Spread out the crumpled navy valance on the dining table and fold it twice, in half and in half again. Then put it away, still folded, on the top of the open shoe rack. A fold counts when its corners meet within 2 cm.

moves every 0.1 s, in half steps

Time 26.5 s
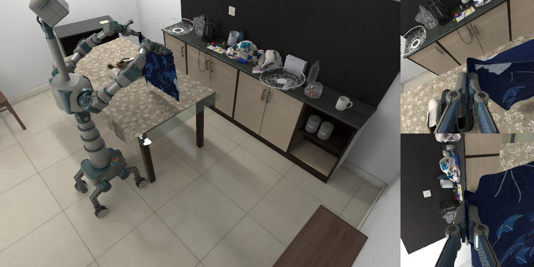C545 R441739705560553560462585463002e396715593 L369739777560553560542542420002e267750742

hold
hold
hold
hold
R497516523 L492518527
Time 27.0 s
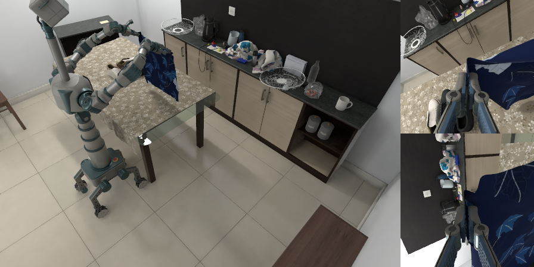C545 R441739705560553560462585463002e396715593 L369739777560553560542542420002e267750742

R492538543498500501500 L483538551498500501500
R473556524492500508500 L466556532492500508500
R455558486485500515500 L451560493485500515500
R440558452484500518500 L437560455484500518500
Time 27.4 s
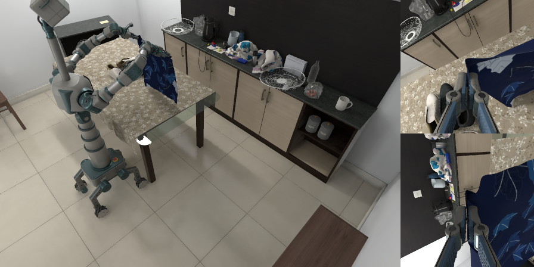C545 R436750710557560556458580458002e396717598 L363750783557560556540540417002e261755744

R434560432484500518500 L431558434484500518500
R435566428483500516500e508500464 L433564429484500518500
R437570429483500516500e508502468 L436568432483500516500
R438572431485502515500e509504470 L437572433485500515500
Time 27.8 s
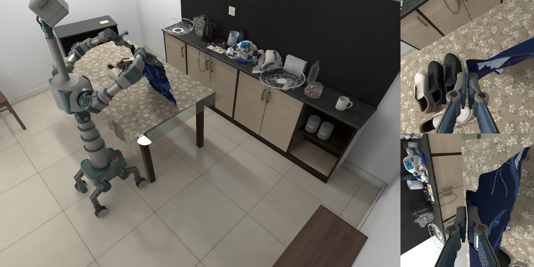C545 R422764696550571549450570449002e398716589 L348764769550572549536535413002e249760746

R436572432485502515500e509508475 L435570434485500515500
R436570432485500515500e508510479 L435568434485500515500
R439572433484500518500e510514483 L435570434484500518500
R440576434484502518500e511516489 L438574435484500518500
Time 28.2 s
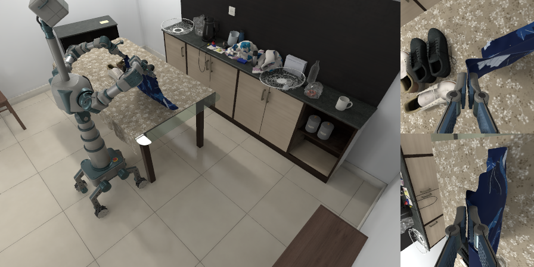C545 R408780682541581542443559443002e400718583 L335780756542581541532529410002e238765745

R442580436481502517500e513518495 L440578436482500519500
R443580437481500517500e513520499 L442580440482500519500
R442580440482500519500e513522501 L442580440482500519500
R442582440482500519500e520538502 L441580438482500519500
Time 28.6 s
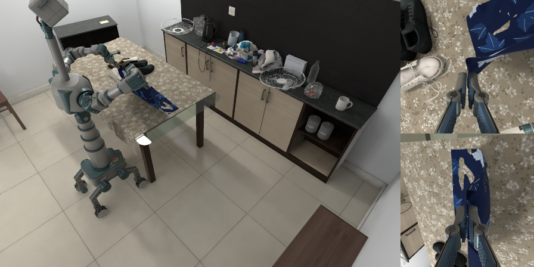C545 R396798670531590531436544437002e403722581 L322798743531590531529522407002e230769744

R442580440484500518500e526552504 L442578440484500518500
R444580439484500518500 L442580440483500516500
R442580440484500518500 L442580440481500517500
R442580440481500517500e519550514 L440578441482500519500
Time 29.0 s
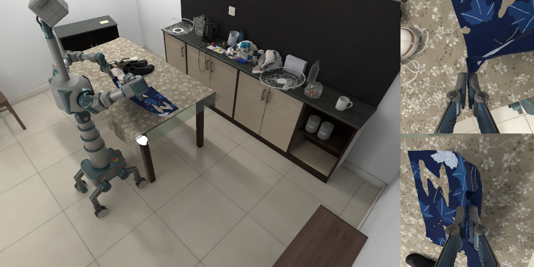C545 R383816657519596520432528432002e407731582 L310816731520596519527513405002e223774742

R442580440483500516500e521562513 L440578441484500518500
R442580440484500518500 L442578440484500518500
R442578440484500518500 L442578440483500516500
R442578440483500516500e516572513 L442578440483500516500
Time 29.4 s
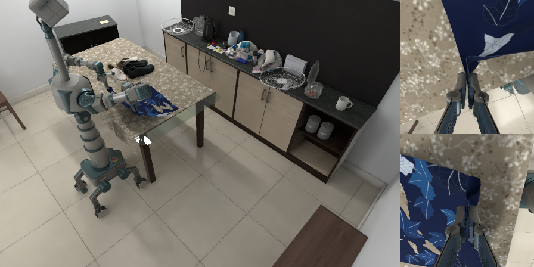C545 R371833645507599507429510430002e411744585 L297833719507599507526505404002e217779740

R442580440483500516500e515578511 L442578440483500516500
R442580440485500515500e509586507 L442578440485500515500
R443578442487500514500e508586503 L442576440487500514500
R442578440488500514500e503586501 L443576442487500514500
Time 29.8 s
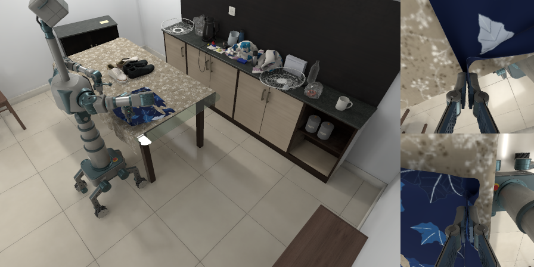C545 R359851633496600495429494430002e413762587 L285851706496600496526497403002e214785737

R446570445488500514500e497588493 L446570445488500512500
R465542465e497560488 L465542465
R489514485 L488512488496500502500
R498500496 L499498498498500501500
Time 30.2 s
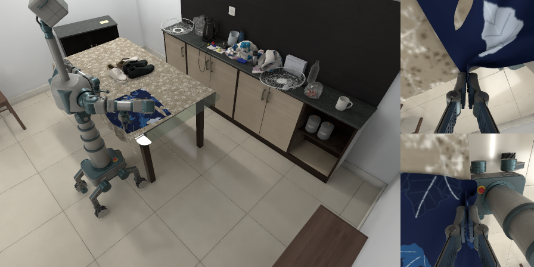C545 R351861625491599490430487430002e413774586 L278861699491599490526493404002e211788735

hold
R500498500500500500540 L499498498500500500540
R499498498500500500540 L499498498500500500540
R499498498500500500540 L499498498500500500540
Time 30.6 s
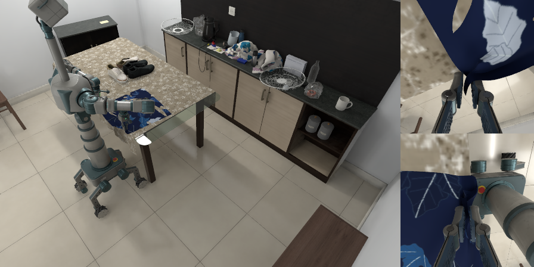C545 R351862625490599490429486430013e413774586 L277862699490599490526493404020e211788735

R499498498500500500540 L499498498500500500540
R499496498500500500530
hold
hold
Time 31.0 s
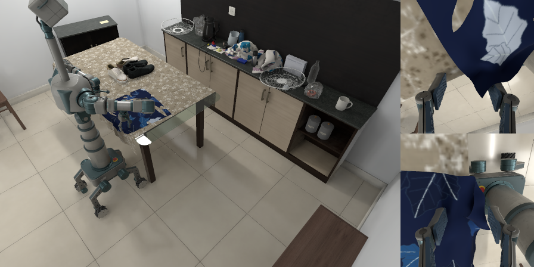C545 R351861625490599490430486430060e413774586 L277862699490599490526492404060e211788735

hold
hold
hold
L502496499
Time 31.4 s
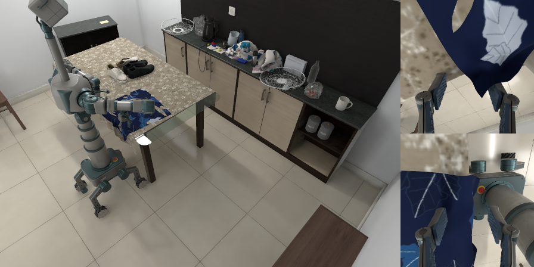C545 R351861625490599490429486430060e413774586 L277862699490599490526492404060e211788735

L503496501
L500498500
hold
hold
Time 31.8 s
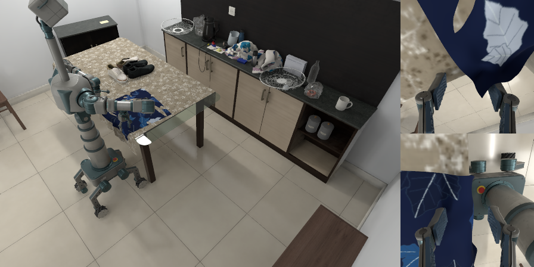C545 R351861625490599490429486430060e413774586 L278862699490599490526492404060e212788735

hold
hold
hold
hold
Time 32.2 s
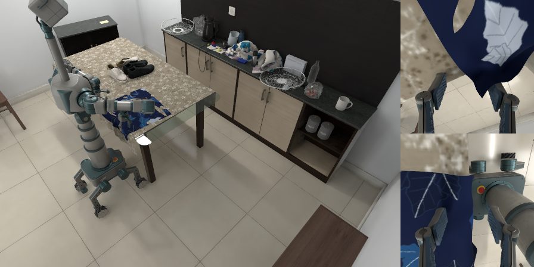C545 R351861625490599490429486430060e413774586 L278862699490599490526492404060e211788735

hold
hold
hold
hold
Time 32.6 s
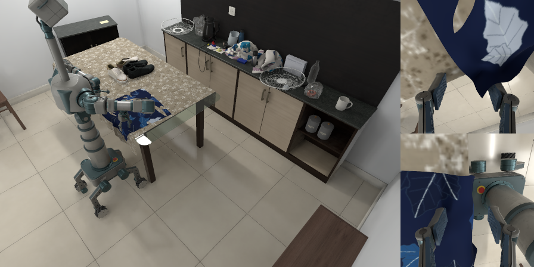C545 R351861625490599490429486430060e413774586 L278862699490599490526492404060e211788735

hold
hold
R509470505497500503500 L498466496492500508500
R516442513495500504500 L498436496487500514500
